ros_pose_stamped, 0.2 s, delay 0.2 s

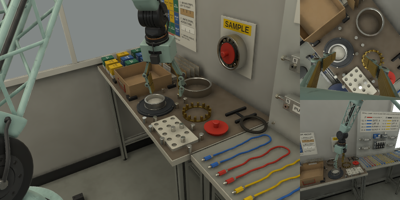R 622 509 101, 12 11 -99, 69 -73 0, 121. Camera 197 -421 646, 30 81 -50, 91 -40 -11
pose: {position: {x: 0.6221, y: 0.5086, z: 0.1006}, orientation: {x: -0.926, y: -0.368, z: -0.078, w: 0.029}}
gripper: {position: 0.1212}

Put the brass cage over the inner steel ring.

pose: {position: {x: 0.6858, y: 0.4332, z: 0.0928}, orientation: {x: -0.939, y: -0.343, z: -0.021, w: 0.009}}
gripper: {position: 0.1365}
